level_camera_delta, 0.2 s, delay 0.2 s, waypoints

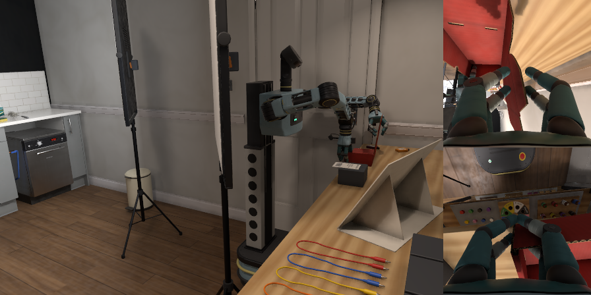R 645 545 1756, 1 100 -1, 61 1 79, 0, tips 19 -5 130, 19 6 130, -19 10 131, -19 -10 131. L 883 433 1892, -11 69 -72, 97 -10 -24, 23, tips 18 20 131, 19 -19 131, -19 -19 131, -19 20 131. Base. Camera 1392, -1 25 97, 100 4 0

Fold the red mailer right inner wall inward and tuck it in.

R500505498501499501500t500506497i500490495m500484493r500516493 L496500502497500495487t500494500i500508500m500508500r500494500 B500501500
